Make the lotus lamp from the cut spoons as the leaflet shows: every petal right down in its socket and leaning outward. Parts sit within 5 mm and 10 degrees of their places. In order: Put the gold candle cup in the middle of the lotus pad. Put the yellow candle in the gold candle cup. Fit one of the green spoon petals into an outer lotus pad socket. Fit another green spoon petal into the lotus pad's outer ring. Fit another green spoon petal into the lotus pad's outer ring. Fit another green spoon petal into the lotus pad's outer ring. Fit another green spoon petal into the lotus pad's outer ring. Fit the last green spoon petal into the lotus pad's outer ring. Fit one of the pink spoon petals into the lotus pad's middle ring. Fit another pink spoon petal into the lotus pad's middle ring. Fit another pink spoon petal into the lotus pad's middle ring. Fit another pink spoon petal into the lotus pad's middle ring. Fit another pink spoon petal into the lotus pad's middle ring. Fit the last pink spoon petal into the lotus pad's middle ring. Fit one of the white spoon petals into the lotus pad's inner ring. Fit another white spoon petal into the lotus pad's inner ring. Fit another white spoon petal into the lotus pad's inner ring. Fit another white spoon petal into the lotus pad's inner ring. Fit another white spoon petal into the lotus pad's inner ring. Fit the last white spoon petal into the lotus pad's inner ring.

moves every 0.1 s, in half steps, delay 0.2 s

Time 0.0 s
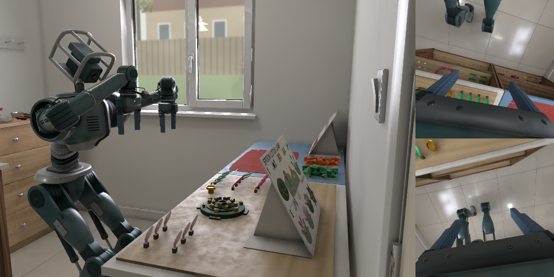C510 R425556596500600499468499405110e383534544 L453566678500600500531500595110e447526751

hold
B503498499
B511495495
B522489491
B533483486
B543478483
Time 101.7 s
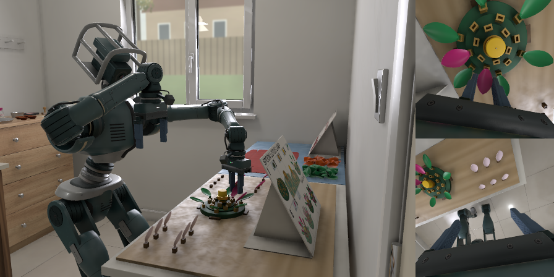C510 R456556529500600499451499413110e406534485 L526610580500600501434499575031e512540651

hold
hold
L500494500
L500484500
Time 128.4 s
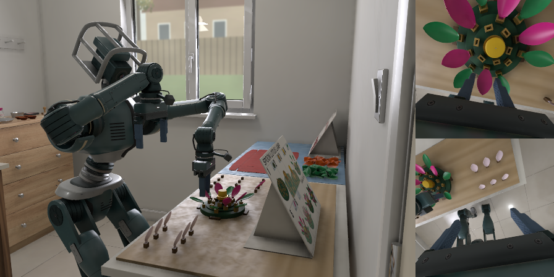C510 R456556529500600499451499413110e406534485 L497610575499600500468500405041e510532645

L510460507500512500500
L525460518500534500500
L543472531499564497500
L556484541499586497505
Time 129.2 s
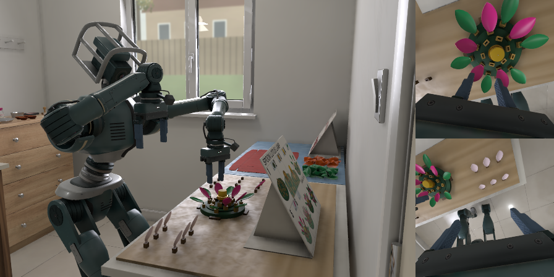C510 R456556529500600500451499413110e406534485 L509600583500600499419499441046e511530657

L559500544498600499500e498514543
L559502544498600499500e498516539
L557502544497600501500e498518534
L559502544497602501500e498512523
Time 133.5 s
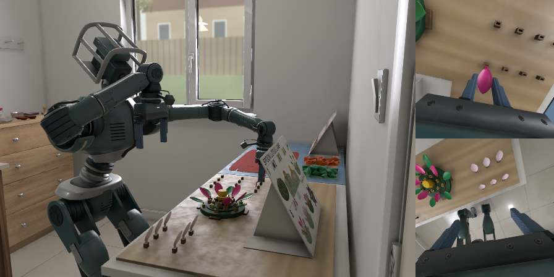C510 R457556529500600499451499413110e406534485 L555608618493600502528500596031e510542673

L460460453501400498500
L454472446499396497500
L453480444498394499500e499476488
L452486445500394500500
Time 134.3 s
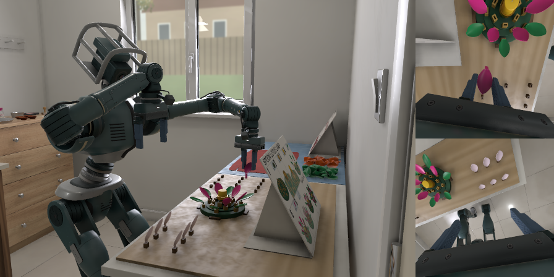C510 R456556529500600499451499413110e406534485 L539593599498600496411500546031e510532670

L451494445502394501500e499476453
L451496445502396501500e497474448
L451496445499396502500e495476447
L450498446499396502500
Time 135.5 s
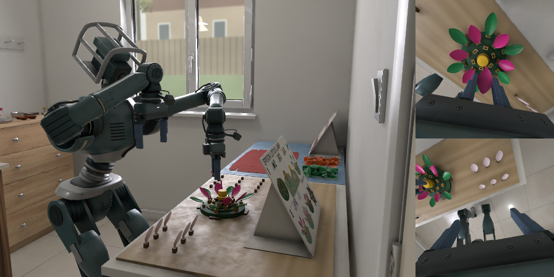C510 R456556529500600499451499413110e406534485 L507592565501600500518500402031e505521636

L490548489498472499500
L497534497498490499500
L498518499
hold
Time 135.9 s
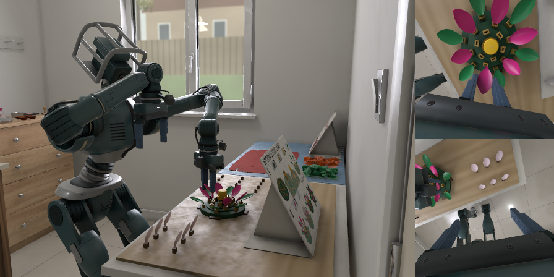C510 R457556529500600499451499413110e406534485 L501602558500600500565500424031e503524629

hold
hold
L499504502499498502500
L499508502497498501500
L497510501497498501500
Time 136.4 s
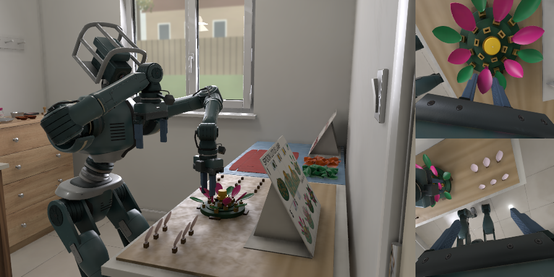C510 R456556529500600499451499413110e406534485 L500604558500600500565500424031e503525628

L500510500
L500512500
L500514500
L500514500
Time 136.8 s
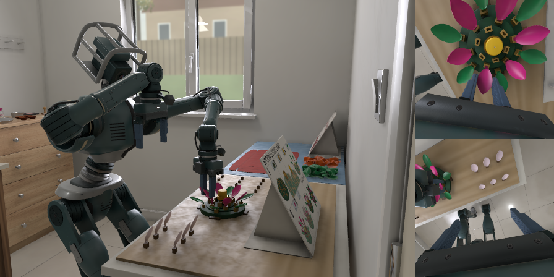C510 R456556529500600499451499413110e406534485 L500606558499600498567499425031e504526629

L500512500
L500510500
L500508500
hold
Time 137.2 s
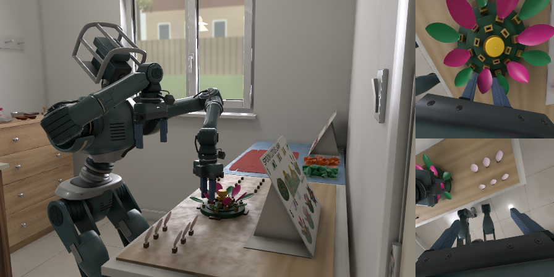C510 R456556529500600499451499413110e406534485 L500609558499600498567499425031e504527628

hold
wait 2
R507506490500500500460e494494499 L500502500500500500514
R514516478500500500460e485492495 L500500500500500500510
R525536459502496501460e473490492 L500492500
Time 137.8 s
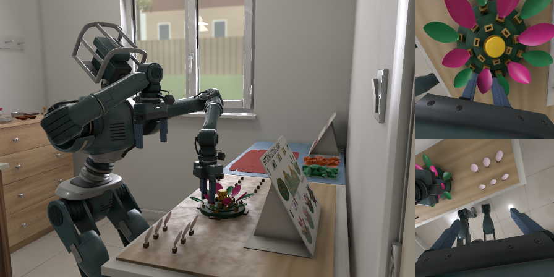C510 R456556529500600499451499413110e406534485 L500610558500600498567499425031e504528628

R535556443501492503460e472484494 L499480502
R544572428501490503460e480492495 L500466509
R549578421501488503461e497514497 L501456522500498500500
R549584417503488503500e510532498 L500458553500494500500
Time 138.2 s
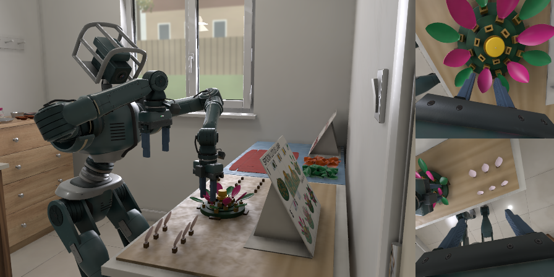C510 R461563520498600500454499411083e401531484 L500608558500600498567499425041e504527629

R548586419503488503500e515532500 L499466585500492500500
R549584421501488503500e524532504 L499472607502490501500
R547580427499488502500 L499478618502488501500
R540570437499490502500 L499482623502488501500
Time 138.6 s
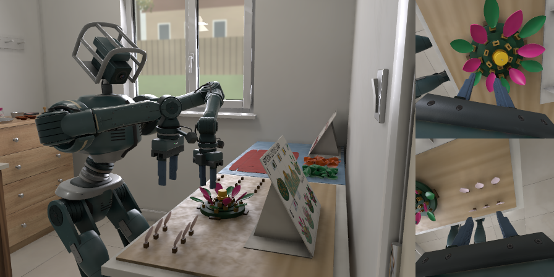C510 R472581503495600502462500408047e402536484 L500600569500600498569499428041e506520640

R530558452500494500500 L499484623502488501500
R520542470 L498484624503488499500e480490621
R511530485 L498486624503488499500e470496623
R504514495 L496486624502488501500e464514628
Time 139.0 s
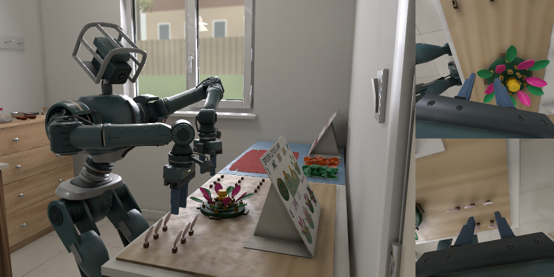C510 R480596489493600502468500405044e409542486 L500595594500600498575499434041e506515665

L498486624504488502500e458548635
L500488621504488502500e449566631
L500490612502488501500e440578618
R500500500 L498490596503492499500
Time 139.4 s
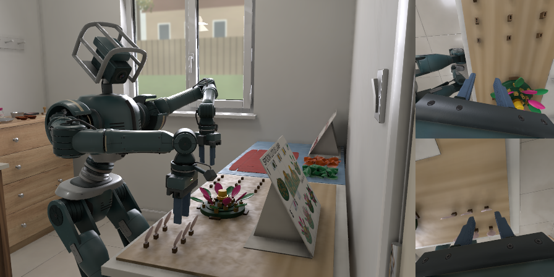C510 R481600487493600502468500405044e410544486 L499592620500600499581499441041e498519694

L497494578503496499500
L499494555
L499496535502498501500
L501498516
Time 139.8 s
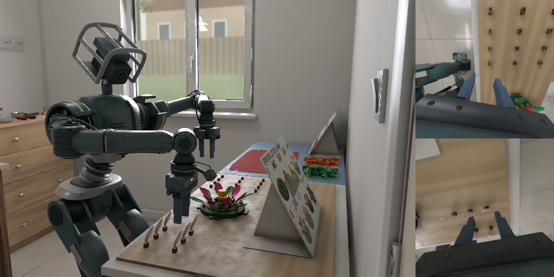C510 R481600487494600502468500405044e410544486 L498590641500600499584499446041e485534715

L500500504502500501500
hold
hold
R496518498499502502500
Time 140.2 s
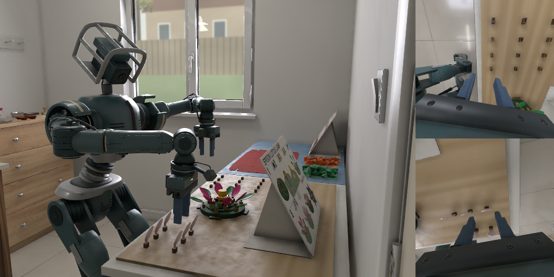C510 R481600487494600502468500405044e410544486 L498589645500600499584500446041e482538719

R494536495499506502500
R493546497
R496546500
R497542501
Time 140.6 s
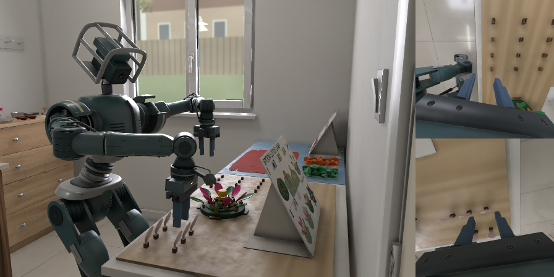C510 R480603487493600502466499406044e410545486 L498590645500600500584500446041e482538718

R497536501
R498526499
R498518499
R500508500
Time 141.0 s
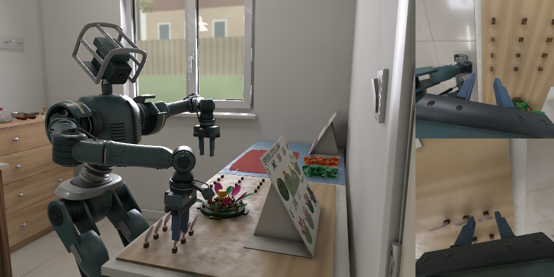C510 R480612487493600502466499406044e409549486 L498590645500600500584500446041e482538718

hold
R500500500500500500483
hold
hold
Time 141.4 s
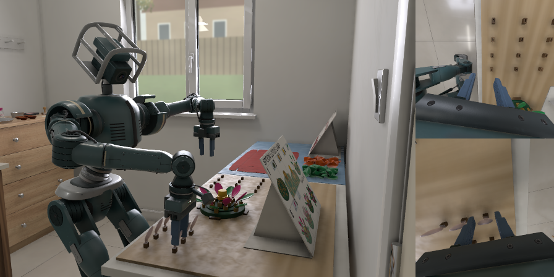C510 R479615487493600502466499406044e409550486 L498590645500600500584500446041e482538718

hold
hold
hold
R500500500500500500495
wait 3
R500494500
R500486500
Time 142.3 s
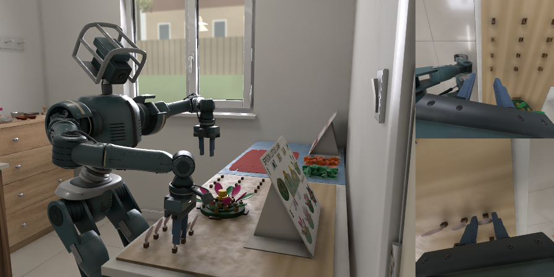C510 R479615487493600502466499406031e409550486 L498590645500600500584500446041e482538718

R500476500
R503468499
R504452502500498500500
R506438511500496500500
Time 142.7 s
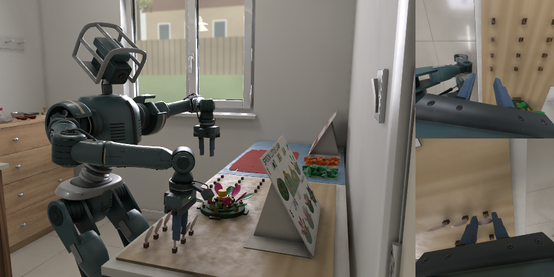C510 R479611487493600502466499406031e409549486 L498590645500600500584500446041e482538718

R518436537500490500500
R534444566501486498500
R547456590499482497500
R554468604499480497500e563476535
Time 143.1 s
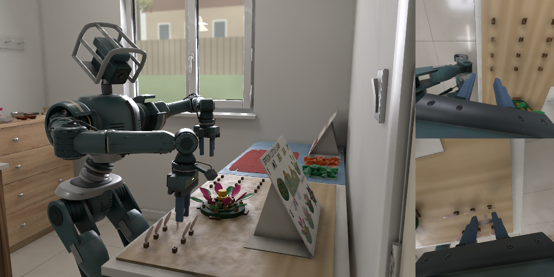C510 R482599492493600502471500404031e410544486 L498589645500600500584500446041e482538718

R559478612499480497500e566480543
R560482615501480498500
R558488614501480498500
R560488615502480496500
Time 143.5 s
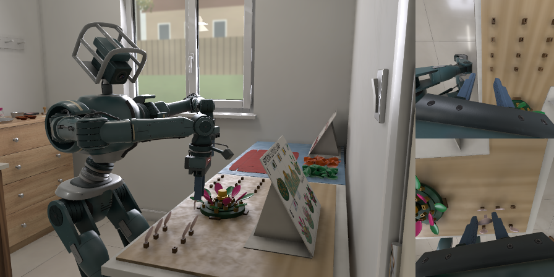C510 R494592514495600500485499401031e423540494 L498590645500600500584500446041e482538718

R560492615500480496500
R560494615500480496500
R560498615500480496500
R559500612502480496500
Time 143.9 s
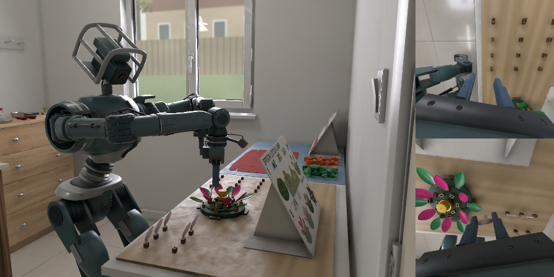C510 R506590536496600500498500400031e439539508 L498589645500600500584500446041e482538718

R556506609502480496500
R550516598502482496500
R538530572499488497500
R525540547499494497500
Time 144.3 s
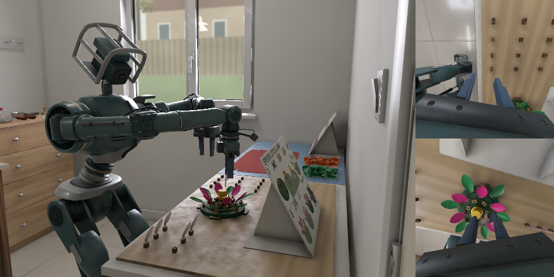C510 R520590563499600500515500401031e451539530 L498590645500600500584500446041e482538718

R513540524
R506532507
R500518500
hold
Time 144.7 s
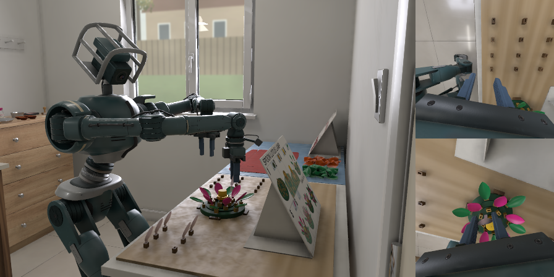C510 R525598572500600500519500402031e455543543 L498590645500600500584500446041e482538718

hold
hold
R500500491497504501500
R501502483496506500500
R500510487496506500500
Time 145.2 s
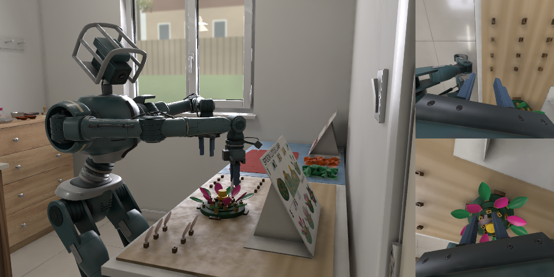C510 R525600572500600500519500402031e455544543 L498590645500600500584500446041e482538718

R500516496
R500514500
hold
hold
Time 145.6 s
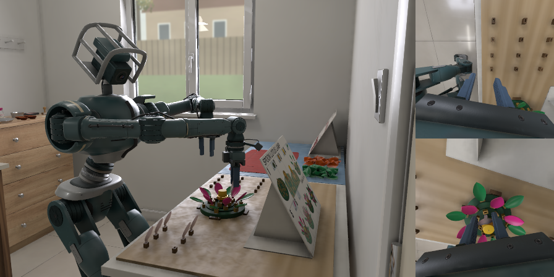C510 R525601569500600497515497401031e455545543 L498590645500600500584500446041e482538718

hold
R500504500503498499500
R500510500
R500512500
R500510500500498500500
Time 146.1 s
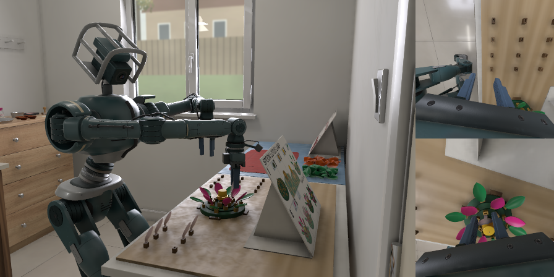C510 R525602569500600497516498401031e455545542 L498590645500600500584500446041e482538718

R500510500
R501512498
R501514498
R500514500
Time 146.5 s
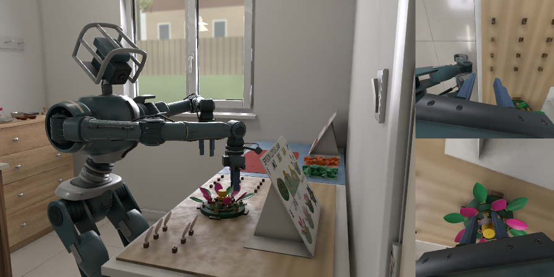C510 R525605569500600498517498401031e455547542 L498590645500600500584500446041e482538718

R500510500
R500506500
R500504500
hold
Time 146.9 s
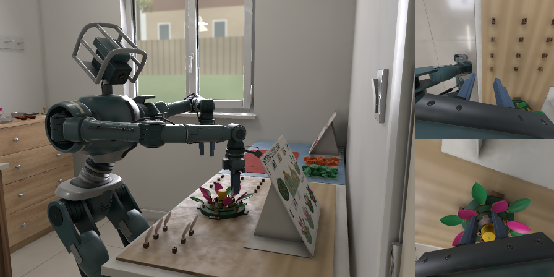C510 R525608569500600498517498401031e455548542 L498590645500600500584500446041e482538718

hold
R500500500500500500515
R500500500500500500505
hold
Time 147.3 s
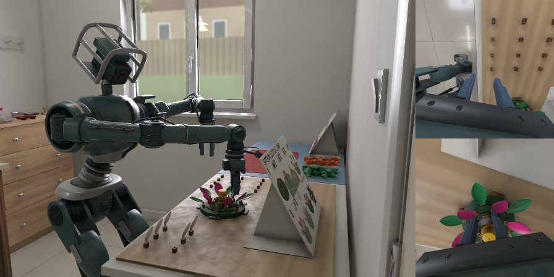C510 R525608569500600498517498401031e455548542 L498590645500600500584500446041e482538718

hold
hold
R500494500
R500486500
R500474500
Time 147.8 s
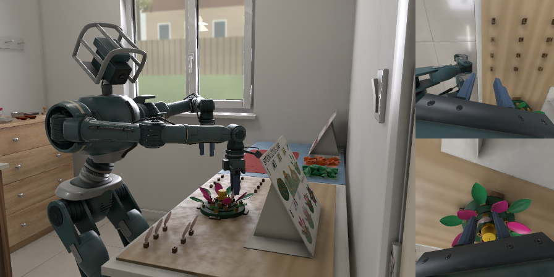C510 R525608569500600498517498401036e455548542 L498590645500600500584500446041e482538718

R498466499
R492464488500502500500
R485470471500504500500
R469482442501510503500
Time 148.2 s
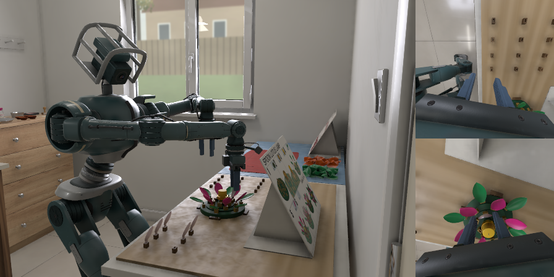C510 R525603569500600498517498401036e455546542 L498590645500600500584500446041e482538718

R454492418501516503508
R444500400500522504500
R439504393500524504500 L500500500
R436508390502526505500
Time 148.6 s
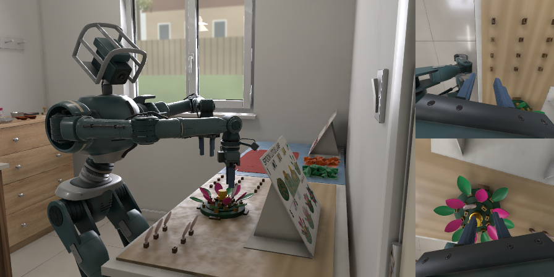C510 R518599558500600498510498400037e451543527 L498590645500600500584500446041e482538718

R436510390502526505500
R437510388502526505500
R438510390500524504500
R439510393501524503500
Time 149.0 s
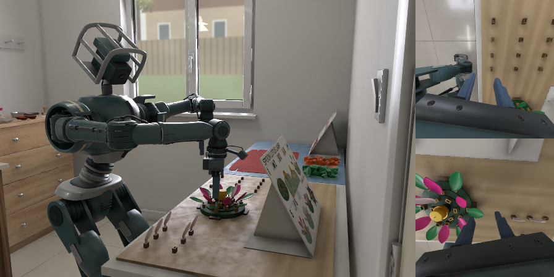C510 R504600534496600500491499400044e437544506 L498590645500600500584500446041e482538718

R443512399503522503500
R451512414501516503500
R461514432501510503500
R474514455
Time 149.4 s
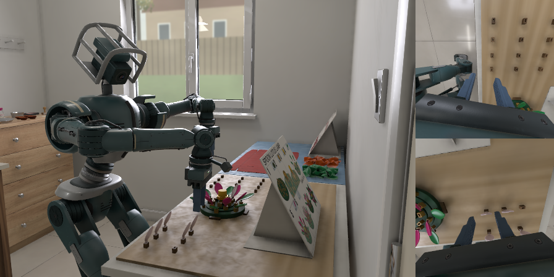C510 R491602512495600502473501404044e422545492 L498590645500600500584500446041e482538718

R487514475499502502500
R496510489
hold
hold
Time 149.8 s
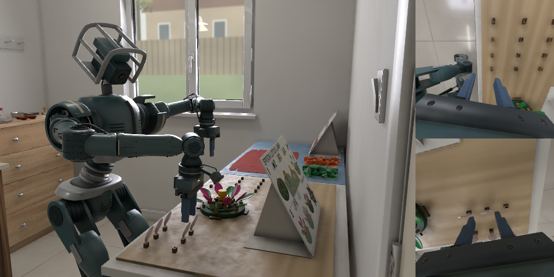C510 R485605501493600503469501405044e415547488 L498590645500600500584500446041e482538718

hold
R501514498500504500500
R501528498500506500500
R498536499499504502500
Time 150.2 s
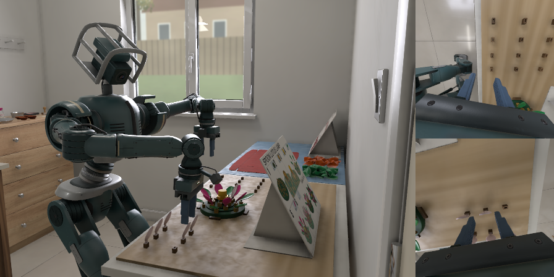C510 R485606501493600502469500405044e415547488 L498590645500600500584500446041e482538718

R497534501
R497526501
R498516499
R500508500e502498501
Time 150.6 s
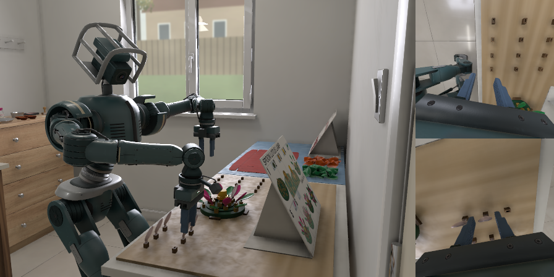C510 R484613501492600502466500406044e415550489 L498590645500600500584500446041e482538718

Re500492500
hold
R500498500500500500483
hold
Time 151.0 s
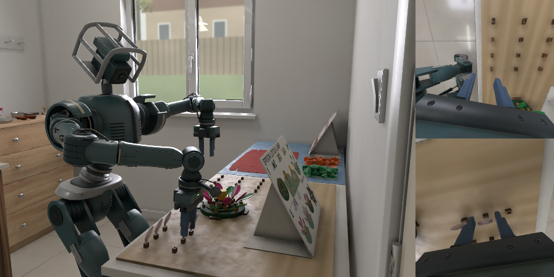C510 R484615501493600502466500406044e415550489 L498590645500600500584500446041e482537718

hold
hold
hold
hold
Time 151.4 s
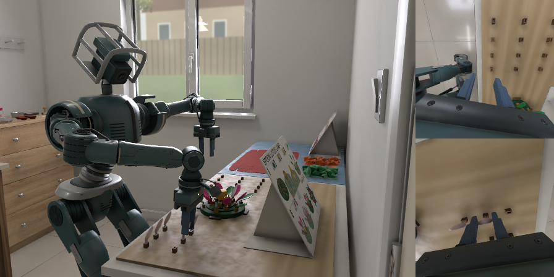C510 R484615501493600502466500406031e415549489 L498590645500600500584500446041e482538718

R500496500500500500495
R501488498
R501478498
R502468501
R504450502498502499500
R507434510498506499500
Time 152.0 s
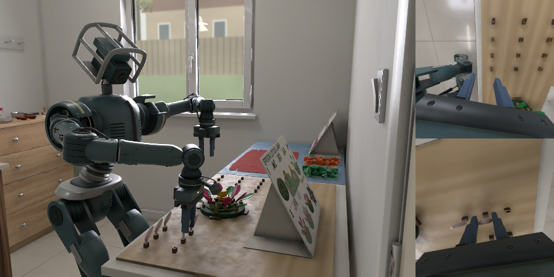C510 R485612500493600503466500406031e415549489 L498590645500600500584500446041e482538718

R517434530500512500500
R532440554501518498500
R550456582499522497500
R562472601497526497500
